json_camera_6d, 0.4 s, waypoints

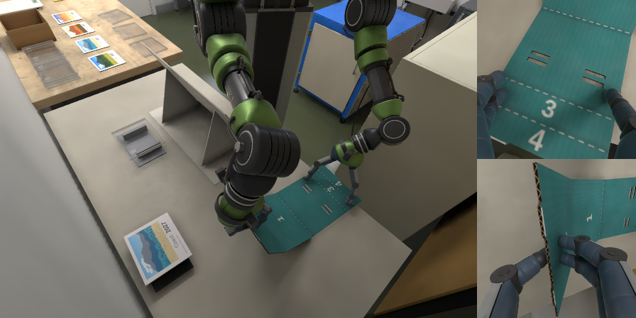R 24 137 544, 18 49 85, 81 -57 15, 0, tips 0 -6 144, 12 9 144, -12 9 144. L 271 88 758, -43 88 22, -78 -48 41, 120, tips 0 69 145, 12 -67 146, -12 -68 146. Base. Camera 654, 5 -62 -78
{"right": {"position": [0.024, 0.137, 0.544], "rotation": [-0.558, -0.664, 0.498, 0.809, -0.568, 0.149], "gripper": 0.000, "thumb": [0.000, -0.006, 0.144], "index": [0.012, 0.009, 0.144], "middle": [-0.012, 0.009, 0.144]}, "left": {"position": [0.271, 0.088, 0.758], "rotation": [-0.460, -0.005, -0.888, -0.779, -0.477, 0.407], "gripper": 0.120, "thumb": [0.000, 0.069, 0.145], "index": [0.012, -0.067, 0.146], "middle": [-0.012, -0.068, 0.146]}, "base": [0.000, 0.000, 0.000]}

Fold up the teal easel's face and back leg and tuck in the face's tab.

{"right": {"position": [0.056, 0.114, 0.548], "rotation": [-0.552, -0.666, 0.501, 0.832, -0.476, 0.285], "gripper": 0.000, "thumb": [0.000, 0.017, 0.130], "index": [0.012, -0.004, 0.138], "middle": [-0.012, -0.004, 0.138]}, "left": {"position": [0.270, 0.093, 0.766], "rotation": [-0.467, 0.003, -0.884, -0.784, -0.464, 0.413], "gripper": 0.105, "thumb": [0.000, 0.061, 0.147], "index": [0.012, -0.068, 0.147], "middle": [-0.012, -0.062, 0.148]}, "base": [0.000, 0.000, 0.000]}
